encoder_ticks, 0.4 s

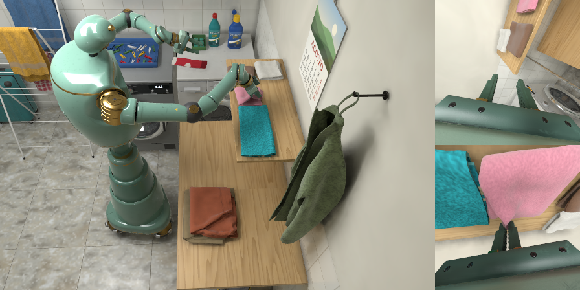R joints 78 21 -61 54 69 -86 -119, 707 -238 1307, 59 -8 -81, 13 99 0, 6. L joints 76 47 -76 124 48 -78 4, 533 127 1381, 87 -26 -42, -42 5 -91, 40. Torso joints 597. Base. Camera 0 -1224 2450, 27 54 -80, 91 -41 3
2934,2284,1357,2661,2839,1072,690,6,2917,2582,1186,3458,2593,1159,2092,40,597,0,0,2048

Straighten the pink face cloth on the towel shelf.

2936,2284,1356,2665,2841,1061,700,4,2917,2582,1186,3459,2593,1158,2093,40,597,0,0,2048
